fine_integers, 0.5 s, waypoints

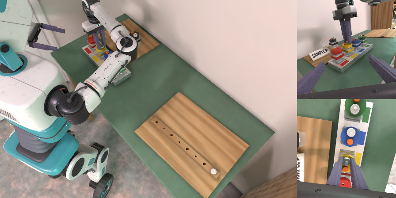R 510 -26 114, 0 0 -100, -91 42 0, 21. L 444 202 118, 33 -92 -21, -94 -33 0, 128. Base. Camera -199 -640 996, 48 23 -84, 43 -90 0
51037,-2559,11369,-16888,26462,9,2143,44413,20228,11842,16350,-11547,13228,12800,0,0,0

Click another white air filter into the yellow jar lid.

51005,-2470,10890,-16871,26487,-48,1357,44422,20261,11844,16307,-11663,13186,12800,0,1,2
